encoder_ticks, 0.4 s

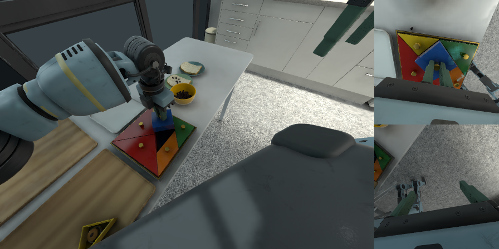R joints 57 118 5 114 127 -105 24, 323 -447 332, 0 0 -100, 0 -100 0, 110. L joints 122 -2 -86 75 -92 93 12, 514 -82 91, -1 -1 -100, -90 -43 1, 14. Torso joints 302. Base. Camera 211 -33 442, 52 -26 -81, -45 -89 0
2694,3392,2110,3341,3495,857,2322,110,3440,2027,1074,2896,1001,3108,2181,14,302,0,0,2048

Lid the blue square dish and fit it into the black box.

2695,3392,2110,3341,3495,856,2322,110,3430,2030,1067,2899,993,3099,2182,0,302,0,0,2048
